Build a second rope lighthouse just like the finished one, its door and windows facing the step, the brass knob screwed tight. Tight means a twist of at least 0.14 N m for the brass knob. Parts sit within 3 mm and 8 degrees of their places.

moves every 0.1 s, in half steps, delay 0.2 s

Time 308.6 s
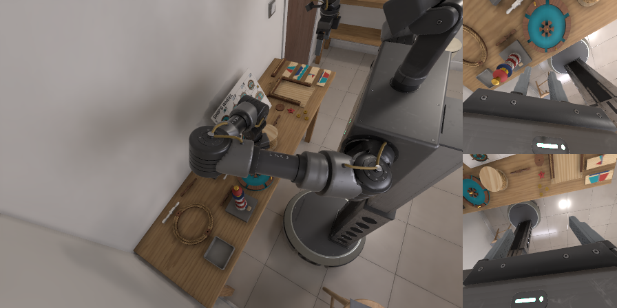C557 R578654479500600500547500588110e635579505 L500704375500600500597500526035e473611325

hold
L500500500
hold
hold
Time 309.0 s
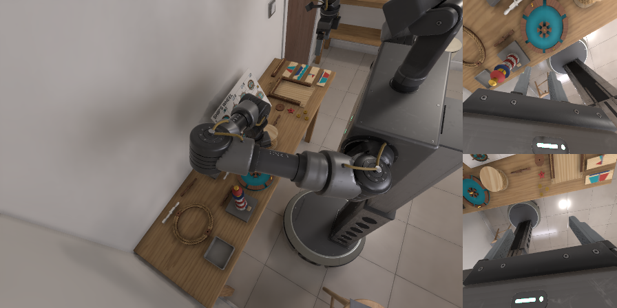C557 R578654479500600500547500588110e635579505 L501704375500600500597500526035e474611327

hold
hold
hold
hold
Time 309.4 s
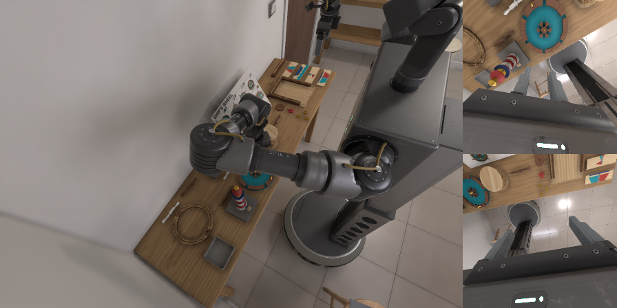C557 R578654479500600500547500588110e635579505 L501704376500600500597500526035e474611327

hold
hold
hold
hold
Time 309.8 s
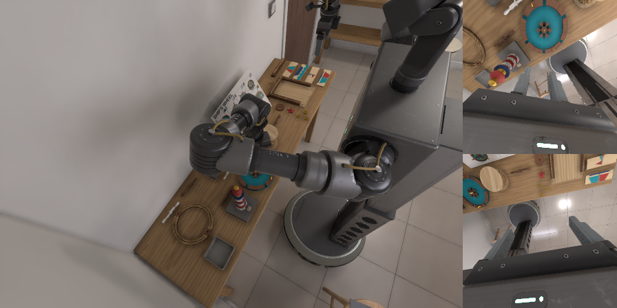C557 R578654479500600500547500588110e635579505 L501704376500600500597500526035e474611327

done
